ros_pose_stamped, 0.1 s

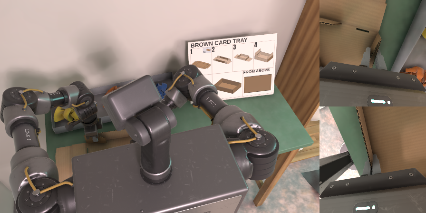R 335 47 21, 2 25 -97, 100 -8 0, 2. L 534 173 47, 0 0 -100, 100 -8 0, 15. Base. Camera -244 54 1203, 59 -14 -79, -25 -97 -2
right_pose: {position: {x: 0.3350, y: 0.0470, z: 0.0207}, orientation: {x: -0.729, y: -0.672, z: -0.094, w: 0.087}}
right_gripper: {position: 0.0022}
left_pose: {position: {x: 0.5343, y: 0.1734, z: 0.0474}, orientation: {x: -0.734, y: -0.680, z: -0.001, w: 0.002}}
left_gripper: {position: 0.0153}
base: {forward: 0.0000, left: 0.0000, turn_left: 0.000}

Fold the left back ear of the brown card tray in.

right_pose: {position: {x: 0.3352, y: 0.0479, z: 0.0186}, orientation: {x: -0.727, y: -0.673, z: -0.096, w: 0.090}}
right_gripper: {position: 0.0000}
left_pose: {position: {x: 0.5371, y: 0.1681, z: 0.0472}, orientation: {x: -0.734, y: -0.679, z: -0.002, w: 0.001}}
